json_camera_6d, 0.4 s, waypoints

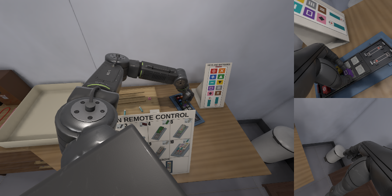R 457 92 211, 0 65 76, 80 -46 39, 81, tips 13 -10 103, 18 89 104, 3 89 105, -11 90 102, -24 88 86. L 228 33 693, -11 79 60, -90 18 -40, 5, tips 13 -27 104, 13 -50 105, 6 -38 53, -8 -36 47, -18 -35 43. Base. Head 53 49. Camera 601, 0 -65 -76
{"right": {"position": [0.457, 0.092, 0.211], "rotation": [-0.604, -0.604, 0.519, 0.797, -0.459, 0.393], "gripper": 0.081, "thumb": [0.013, -0.010, 0.103], "index": [0.018, 0.089, 0.104], "middle": [0.003, 0.089, 0.105], "ring": [-0.011, 0.090, 0.102], "little": [-0.024, 0.088, 0.086]}, "left": {"position": [0.228, 0.033, 0.693], "rotation": [0.427, 0.585, -0.689, -0.897, 0.178, -0.405], "gripper": 0.005, "thumb": [0.013, -0.027, 0.104], "index": [0.013, -0.050, 0.105], "middle": [0.006, -0.038, 0.053], "ring": [-0.008, -0.036, 0.047], "little": [-0.018, -0.035, 0.043]}, "base": [0.000, 0.000, 0.000], "head": [0.920, 0.861]}

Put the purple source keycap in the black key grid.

{"right": {"position": [0.457, 0.091, 0.212], "rotation": [-0.604, -0.604, 0.519, 0.797, -0.460, 0.392], "gripper": 0.081, "thumb": [0.013, -0.010, 0.103], "index": [0.018, 0.089, 0.104], "middle": [0.003, 0.089, 0.105], "ring": [-0.011, 0.090, 0.102], "little": [-0.024, 0.088, 0.086]}, "left": {"position": [0.229, 0.039, 0.702], "rotation": [0.431, 0.586, -0.686, -0.895, 0.181, -0.407], "gripper": 0.000, "thumb": [0.014, -0.036, 0.101], "index": [0.014, -0.041, 0.102], "middle": [0.006, -0.037, 0.054], "ring": [-0.008, -0.035, 0.047], "little": [-0.018, -0.035, 0.043]}, "base": [0.000, 0.000, 0.001], "head": [0.920, 0.861]}
